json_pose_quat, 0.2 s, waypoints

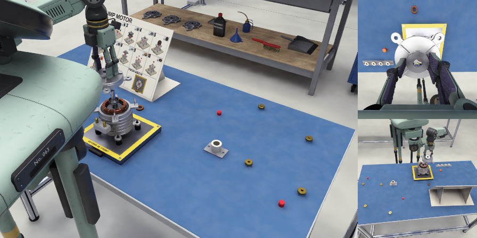R 544 17 260, 1 0 -100, -31 -95 -1, 50. Base. Camera -305 -509 796, 76 25 -61, 31 -95 0
{"arm": {"position": [0.544, 0.017, 0.260], "rotation": [0.002, -0.988, 0.157, -0.005], "gripper": 0.050}, "base": [0.000, 0.000, 0.000]}

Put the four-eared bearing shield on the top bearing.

{"arm": {"position": [0.524, -0.010, 0.251], "rotation": [0.001, -0.988, 0.151, -0.002], "gripper": 0.040}}
